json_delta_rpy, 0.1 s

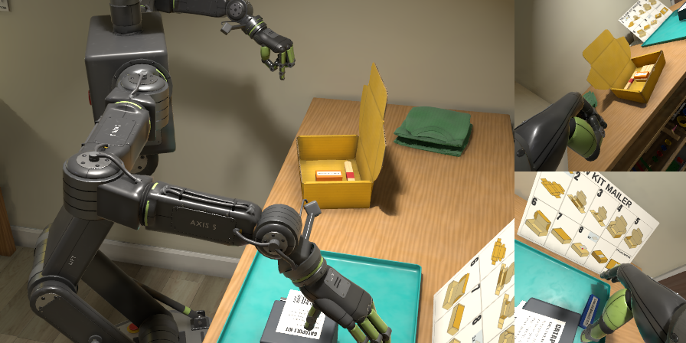R 326 -681 975, 4 6 -100, 84 -55 0, 96, tips 15 -14 122, 21 103 125, 4 108 124, -13 109 121, -28 106 101. L 425 295 1022, 19 -18 -97, -70 67 -26, 0, tips 21 -44 81, 18 -48 125, 6 -43 74, -10 -40 67, -22 -38 60. Base. Camera 67 -1422 1732, 14 85 -50, 98 -17 -2

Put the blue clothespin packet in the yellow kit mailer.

{"right": {"position": {"x": -4.2, "y": -7.6, "z": -4.2}, "rotation": {"roll": -0.1, "pitch": -0.1, "yaw": -0.1}}}
